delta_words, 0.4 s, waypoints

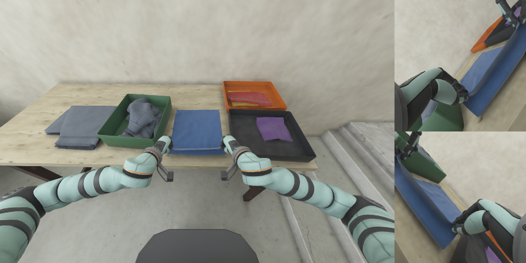R 107 454 301, -10 90 42, -21 -43 88, 0, tips 12 32 106, 18 41 105, 3 38 106. L -110 453 299, 7 90 43, -22 44 -87, 0, tips 13 -32 105, 17 -41 105, 4 -41 105. Base. Head 0 40. Camera 1322, 0 77 64, 100 0 0

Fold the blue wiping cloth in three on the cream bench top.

R up 12 away 38 tipnear 13 cw 6 tipright 2t502517494i499491496m501496498 L right 2 up 12 away 39 tipnear 13 ccw 6 tipleft 4t501489496i499508497m500502499
